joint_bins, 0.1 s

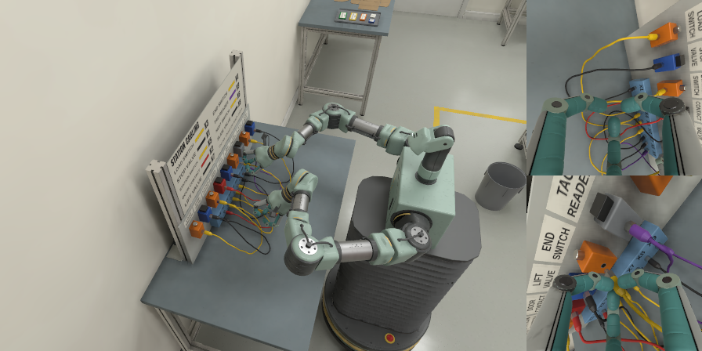R joints 90 23 -88 92 67 -88 -80, 706 -74 174, 79 2 -61, -61 -2 -79, 10, tips 0 -9 132, 13 6 132, -14 6 133. L joints 108 36 -98 121 104 -116 -38, 549 187 199, 60 22 -77, 72 26 64, 22, tips 0 19 133, 16 -10 133, -17 -10 133. Torso joints 280. Base. Camera 265 911 1299, 23 -62 -75, -95 -31 -3

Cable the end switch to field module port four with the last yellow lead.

128 128 128 126 127 130 126 0 128 128 128 128 128 128 128 128 128 128 128 128 128 128 128 128 40 128 128 128 128 128 128 128 128 128 128 128 128 128
